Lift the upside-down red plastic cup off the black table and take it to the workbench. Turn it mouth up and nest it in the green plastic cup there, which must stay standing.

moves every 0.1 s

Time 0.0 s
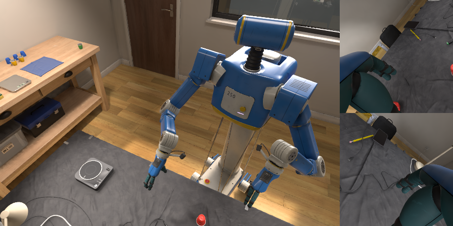C543 R481738385500600500433500426096t515488623i521606624m504606625e498713484 L584712354500600500567500574096t515512623i521394624m504394625e663716388

R500499501 L500499501t500499500i500501500m500501500
L494503501t500489501i500512501m500512500
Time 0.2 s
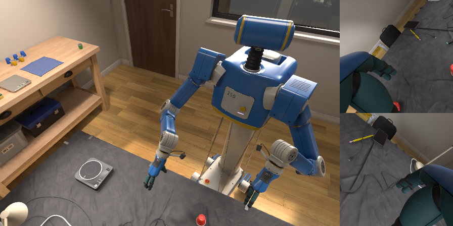C543 R481738385500600500433500426096t515488623i521606624m504606625e498713484 L584712353500600500567500574096t515511623i521396625m504395625e663716388

L485510500i500513501
L473518499500501500500t500487501i500512500m500512500
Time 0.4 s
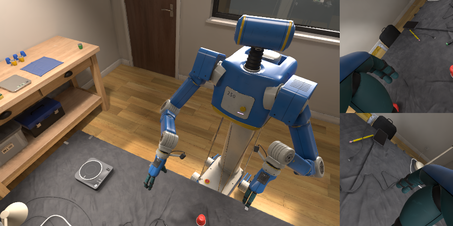C543 R481738385500600500433500426096t515488623i521606624m504606625e498713484 L580715353500600500567500574082t515502624i521407625m504404625e661716387

L463525499t500494500i500505500m500505500
L457530499499502500500t500495500i500503500m500505500
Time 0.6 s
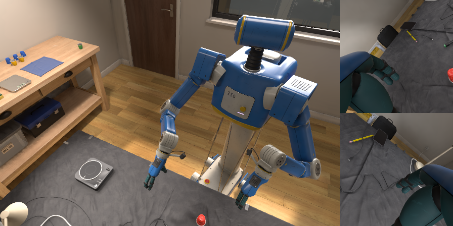C543 R481738385500600500433500426096t515488623i521606624m504606625e498713484 L573720353500600500568500573074t515498624i521410625m504408625e658717387

L455534498499502500500t500496500i500503500m500501500
L455538498t500492500i500506500m500503500
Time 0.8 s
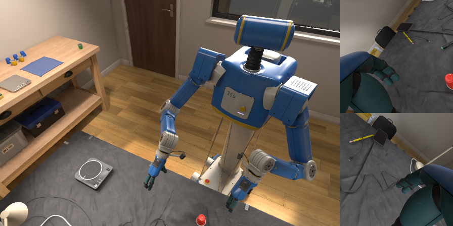C543 R481738385500600500433500426096t515488623i521606624m504606625e498713484 L564727352501600500569499572070t515495624i521412625m504409625e653719387

L457541498500502501500t500499500i500500501m500501500
L460543499t500502500i500498500
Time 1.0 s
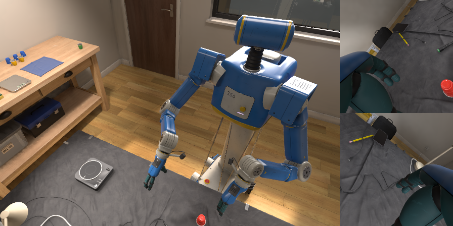C543 R481738385500600500433500426096t515488623i521606624m504606625e498713484 L556735352501600500570499572067t515493624i521412626m504410625e647721387

L464545499499502501500
L468548499t500502500
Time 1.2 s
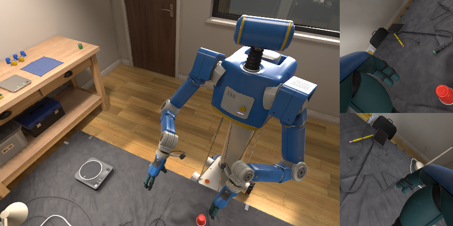C543 R481738385500600500433500426096t515488623i521606624m504606625e498713484 L549744351501600500571500571070t515495624i521411625m504410625e643722389

L473549499499502501500
L478547499
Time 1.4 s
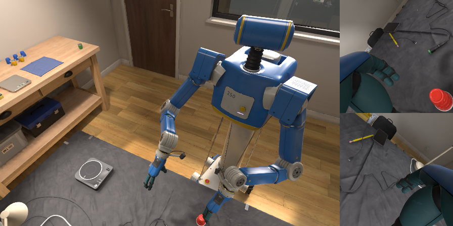C543 R481738385500600500433500426096t515488623i521606624m504606625e498713484 L544754351500600500571500570070t515496624i521411625m504410625e640724390

R501498501 L484542500500501500500
L490530500
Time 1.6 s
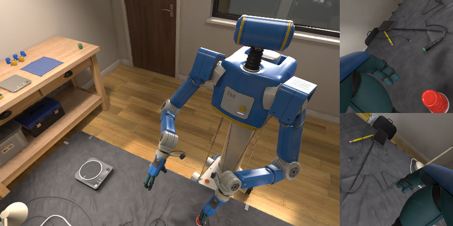C543 R481738385500600500433500426096t515488623i521606624m504606625e498713484 L540762351501600500572499570070t515496624i521411625m504410625e638725392

L496514500
hold
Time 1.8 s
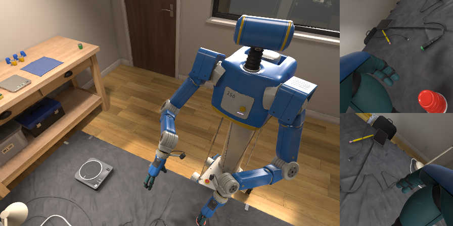C543 R481738385500600500433500426096t515488623i521606624m504606625e498713484 L540764351501600500572500570070t515496624i521411625m504410625e637725393

hold
hold
hold
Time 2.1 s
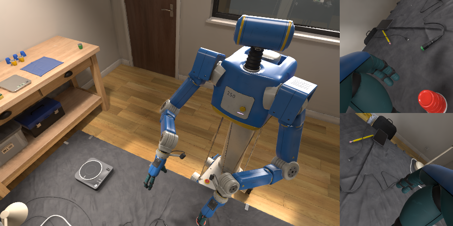C543 R481738385500600500433500426096t515488623i521606624m504606625e498713484 L540764351500600500572500570070t515496624i521411625m504410625e637725393

hold
L501497501
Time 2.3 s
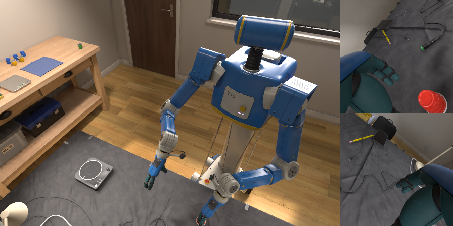C543 R481738385500600500433500426096t515488623i521606624m504606625e498713484 L540764351500600500572500570070t515496624i521411625m504410625e637725393

hold
hold
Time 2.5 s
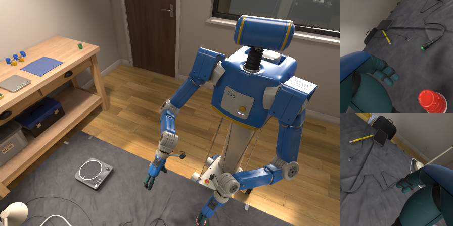C543 R481738385500600500433500426096t515488623i521606624m504606625e498713484 L540764351500600500572500570070t515496624i521411625m504410625e637725393

hold
L496505506t500495500i500505500m500505500
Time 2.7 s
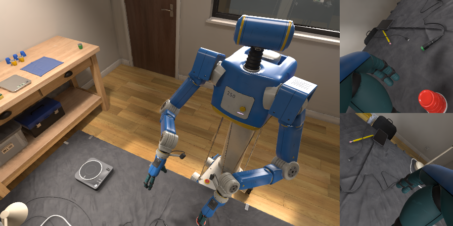C543 R481738385500600500433500426096t515488623i521606624m504606625e498713484 L540764351500600500572500570070t515496624i521411625m504410625e637725393

L492512510500501501500
L490520513t500495500i500505500m500505500
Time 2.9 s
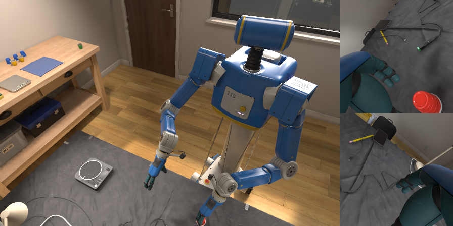C543 R481738385500600500433500426096t515488623i521606624m504606625e498713484 L538767353500600500572500569062t515492624i521415625m504415625e636726394

L492524510t500496500i500505500m500505500
L494526508t500496500m500505500
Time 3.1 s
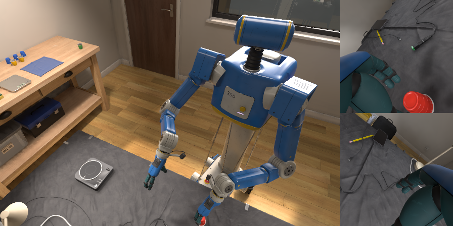C543 R481738385500600500433500426096t515488623i521606624m504606625e498713484 L536772355500600500572500569057t515490624i521418625m504417625e635726396

L497524504t500498500i500502500m500501500
L499520502t500495500i500503500m500501500
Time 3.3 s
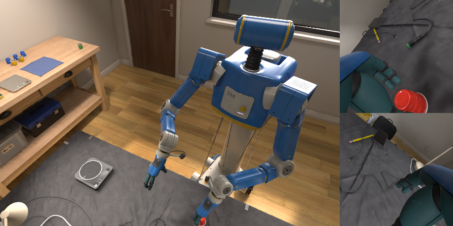C543 R481738385500600500433500426096t515488623i521606624m504606625e498713484 L536777355500600500572500569055t515488624i521419625m504418625e634727397

L501516501t500499500i500501500m500501500
L501509500t500495500i500504500m500503500
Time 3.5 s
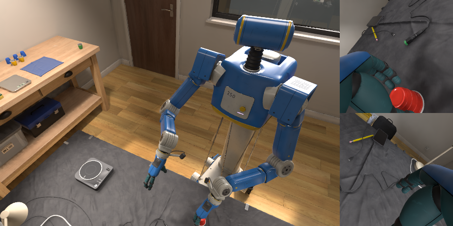C543 R481738385500600500433500426096t515488623i521606624m504606625e498713484 L536780355500600500572500569052t515486624i521420625m504419625e633727398

Lt500501500i500499500m500501500
Lt500501500i500499500
hold
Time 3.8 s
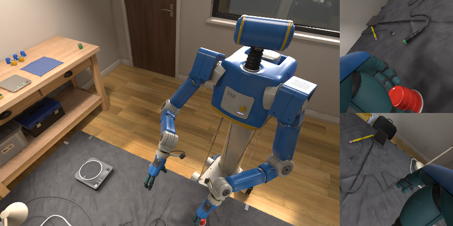C543 R481738385500600500433500426096t515488623i521606624m504606625e498713484 L536781355500600500572500569051t515486624i521420625m504420625e633727398

hold
Lt500495500i500505500m500505500
hold
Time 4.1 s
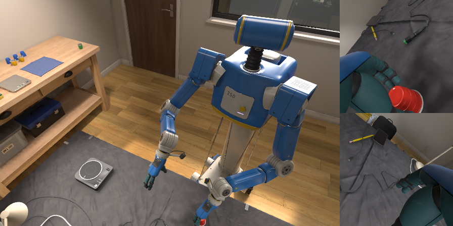C543 R481738385500600500433500426096t515488623i521606624m504606625e498713484 L536781355500600500572500569050t515486624i521421625m504421625e633727398

Li500505500m500505500
Lt500496500i500505500m500505500
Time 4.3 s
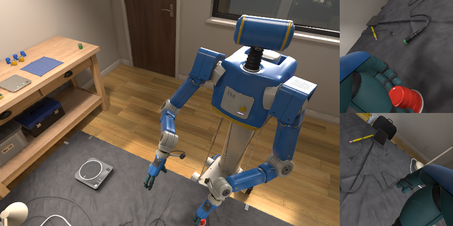C543 R481738385500600500433500426096t515488623i521606624m504606625e498713484 L536781355500600500572500569043t515482624i521424625m504425625e633727398

Lt500496500i500505500m500505500
Lt500496500i500505500m500505500
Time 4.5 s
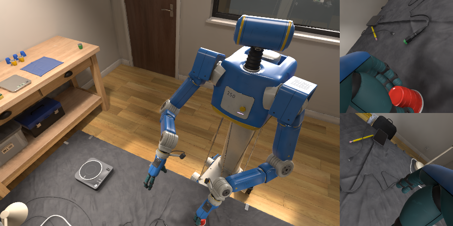C543 R481738385500600500433500426096t515488623i521606624m504606625e498713484 L536781355500600500572500569038t515480625i521428625m504428625e633727398

Lt500496500i500505500m500505500
Lt500495500i500505500m500505500
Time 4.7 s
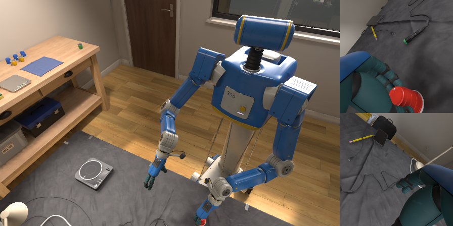C543 R481738385500600500433500426096t515488623i521606624m504606625e498713484 L536781355500600500572500569034t516479625i521430625m504430626e633727398

Lt500499500i500501500m500501500
Lt500495499i500502499m500501499
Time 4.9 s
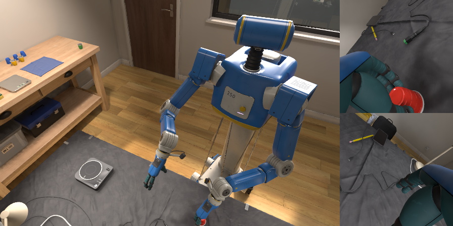C543 R481738385500600500433500426096t515488623i521606624m504606625e498713484 L536780355500600500572500569033t516479625i521431626m504431626e633727398

L500493501t500494499
L500482501t500493499i500504499m500503499
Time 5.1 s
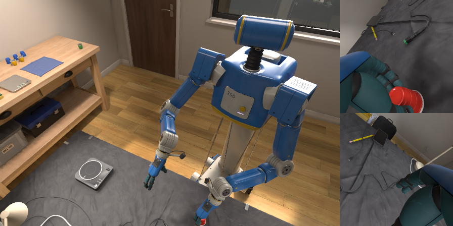C543 R481738385500600500433500426096t515488623i521606624m504606625e498713484 L536779355500600500572500569032t516478625i521431625m504430625e633727398

R501494504498500498500 L501468501502500502500
R501487511494500494500 L502457500506499506500
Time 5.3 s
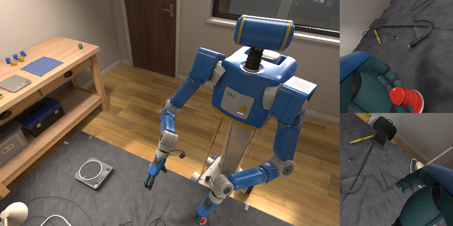C543 R481737386502600499433500426096t515488623i521606624m504606625e498713485 L536773355498600502572500569031t515478625i521432625m504431625e634727397

R501481517490500490500 L502450501510498510500
R501477522488500487500 L502445501512498513500
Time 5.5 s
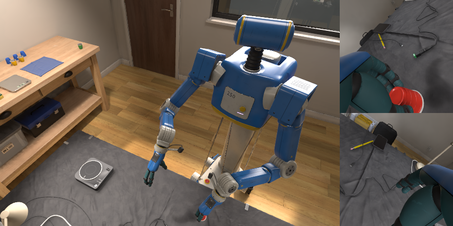C543 R482733389509599491433500426096t515488623i521606624m504606625e498714489 L536763355491599509571501570031t515478625i521432625m504431625e636726396

R500475523488500486500 L502443503513498514500e509495490
R500474523487500485500 L501442503513498514500e506495490
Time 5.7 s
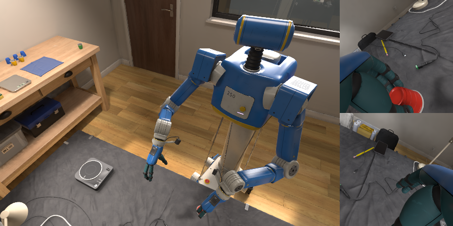C543 R482729393518597483433500426096t515488623i521606624m504606625e499715495 L536752356481597517570501571031t515478625i521432625m504431625e638726395

R501475522487500485500 L501443504513498514500e502496492
R501475522487500485500 L501443505514498514500e498498495
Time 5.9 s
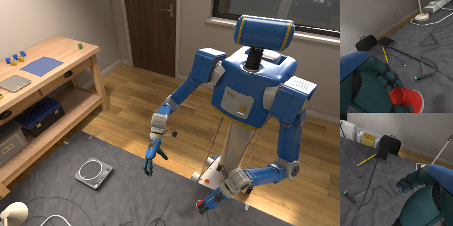C543 R483724397528593475433500426096t515488623i521606624m504606625e500716500 L535741357472593525569501572031t515478625i521432625m504431625e639725393

R501475522487500486500 L501444506514499514500
R501476522488500486500 L500445506513499513500
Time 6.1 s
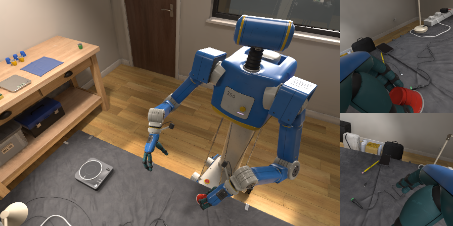C543 R483719401536587467433500426096t515488623i521606624m504606625e501717505 L535730359464587533568501573031t515478625i521432625m504431625e638725392

R501478520489500487500 L500450505512498512500
R501481517490500489500 L500455505511498511500
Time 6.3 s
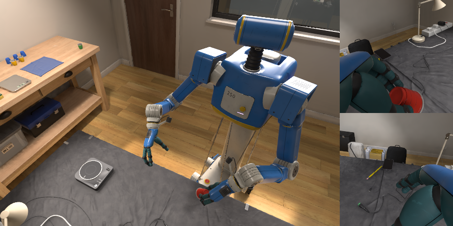C543 R483715404543581461433500426096t515488623i521606624m504606625e503718508 L535721360457581539567500574031t515478625i521432625m504431625e637724391

R501486513492500492500 L501468504508499508500
L501483502
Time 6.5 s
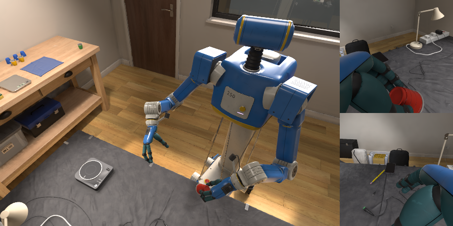C543 R483712406547577457433499426096t515488623i521606624m504606625e505719511 L535715361452577543567500574031t515478625i521432625m504431625e636724391

R501497502
hold
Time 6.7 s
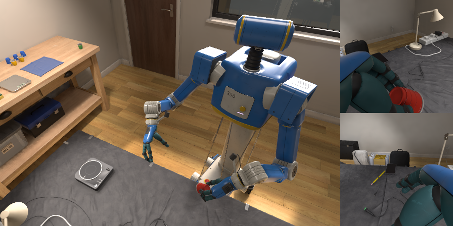C543 R484712406547577457433499426096t515488623i521606624m504606625e505719511 L535714361452577543567500574031t515477625i521432625m504431625e636724391

hold
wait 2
R501498501
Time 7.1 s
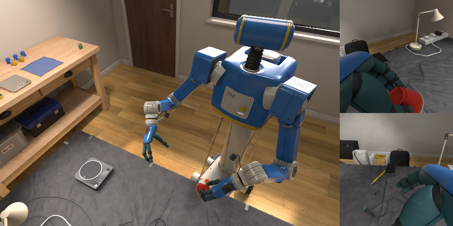C543 R484712406547577457433500426096t515488623i521606624m504606625e505719511 L535715361452577543567500574031t515478625i521432625m504431625e636724391

R502497501
hold
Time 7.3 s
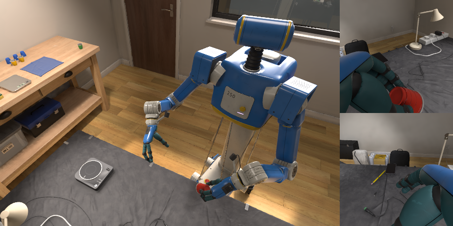C543 R484712406547577457433500426096t515488623i521606624m504606625e505719511 L535715361452577543567500574031t515478625i521432625m504431625e636724391

hold
hold
B500497499
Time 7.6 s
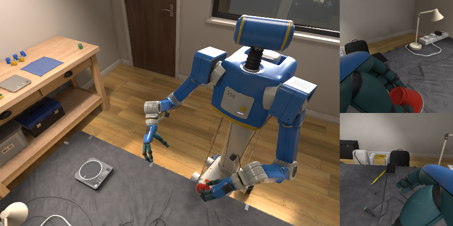C543 R484712406547577457433500426096t515488623i521606624m504606625e505719511 L535715360452577543567500574031t515478625i521432625m504431625e636724391

B499488494
B497475487
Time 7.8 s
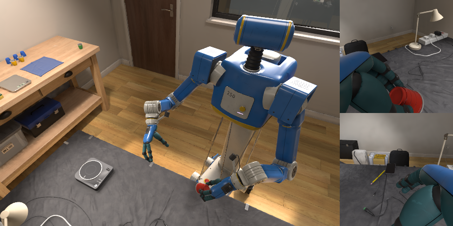C543 R483712407547577457433500426096t515488623i521606624m504606625e504719513 L534715361452576543567500574031t515478625i521432625m504431625e634724392

B496462481
B494451476
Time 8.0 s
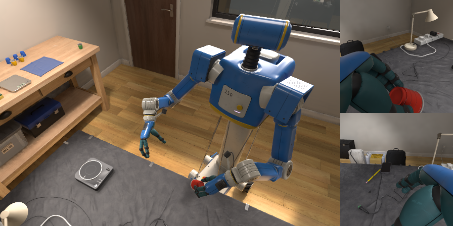C543 R477712415545577456431500428096t515488623i521606624m504606625e500719521 L527715368453576545569500572031t515477625i521432625m504431625e627724396

B493442471
B492437468
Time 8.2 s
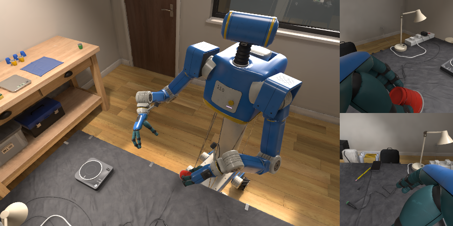C543 R466712431544577454428500431096t515488623i521606624m504606625e494719535 L513715381456577547572500569031t515478625i521432625m504431625e615724405

R499499504 B492435467
B492436467
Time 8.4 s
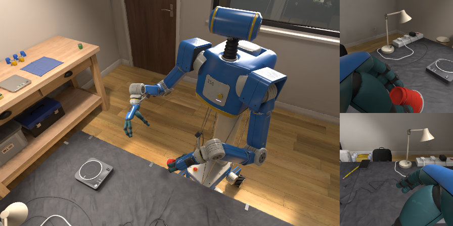C543 R453712449542577451424500435096t515488623i521606624m504606625e488719551 L498715397458577548576500566031t515478625i521432625m504431625e602724414

B493439468
B493445472
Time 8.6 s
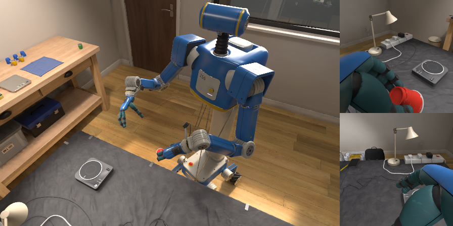C543 R444712466540576449421500438096t515488623i521606624m504606625e483719565 L486714412460577550578500562031t515477625i521432625m504431625e591724424

B494453476
L503499498 B496464482
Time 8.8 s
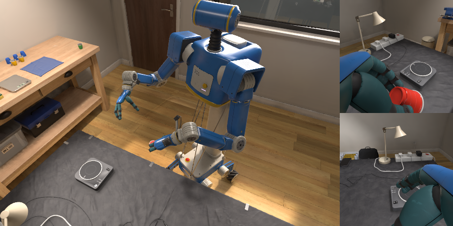C543 R436712480538576448419500441096t515488623i521606624m504606625e479719577 L477715424462577551581500559031t515478625i521432625m504431625e583724433

B498476488
R505498494501500500500 B499489494
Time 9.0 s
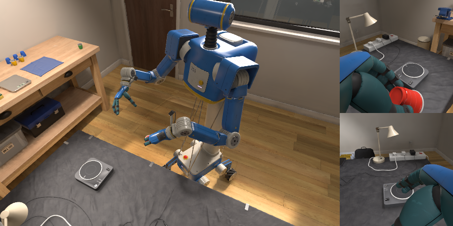C543 R432712488537576447418499443096t515488623i521606624m504606625e477719583 L472714432463577552582500558031t515477625i521432625m504431625e578724437

R505498494 L504500494501500501500 B502492494
B505483489
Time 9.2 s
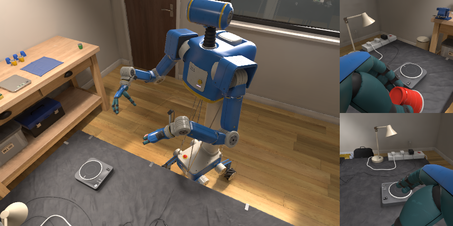C543 R432712488537577447418500443096t515488623i521606624m504606625e477719585 L471714432463577552582500557031t515478625i521432625m504431625e577724438

B509468482
R494501508 L495498508 B511456475
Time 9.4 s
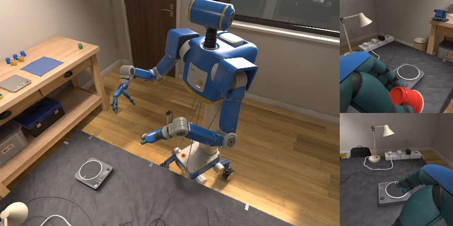C543 R429711492535578447416500445096t515488623i521606624m504606625e473719591 L466715435464576555583500555031t515478625i521432625m504431625e569724442

B514446469
B515440465
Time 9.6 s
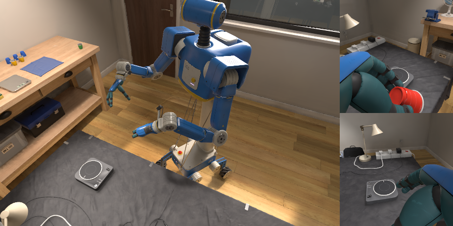C543 R421712502533577446415500448096t515488623i521606624m504606625e468719603 L457715444466576556585500552031t515478625i521432625m504431625e557724449

B516437463
B515439463
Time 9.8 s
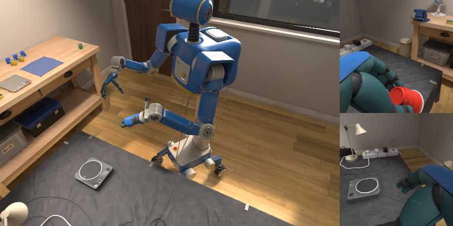C543 R404712526530576443411500454096t515488623i521606624m504606625e462719617 L436715466470577557589500546031t515477625i521432625m504431625e542724459

B515442465
B514448469
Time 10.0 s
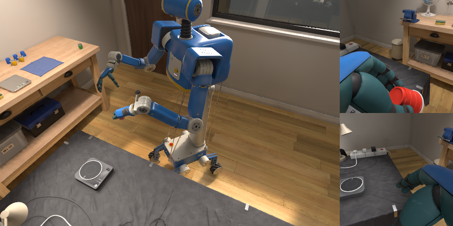C543 R395712543527576441409500458096t515488623i521606624m504606625e456719630 L424715481473577558591500542031t515477625i521432625m504431625e529724468

B511458474
B508469480
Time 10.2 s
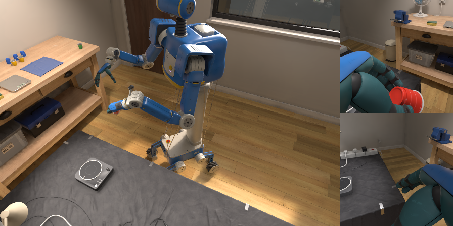C543 R388712556525576440408500462096t515488623i521606624m504606625e453719640 L414715493475577559592500538031t515477625i521432625m504431625e519724476

B505482489
B504492495
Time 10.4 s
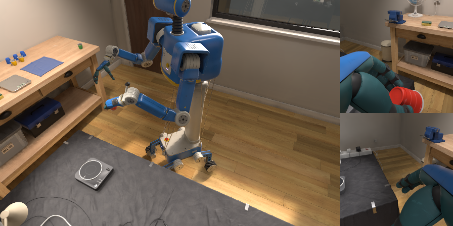C543 R385713563524576440407500464096t515488623i521606624m504606625e451719645 L410715499477577559593500537031t515477625i521432625m504431625e515724479

B508491492
B516482484
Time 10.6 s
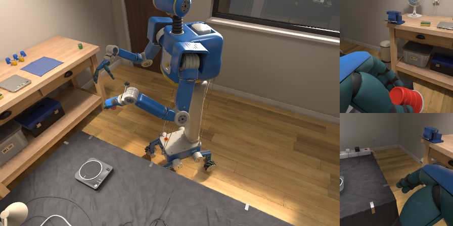C543 R385712563523577440407500464096t515488623i521606624m504606625e450719647 L409714499477576560593500536031t515478625i521432625m504431625e513724480

B525471475
B532462467
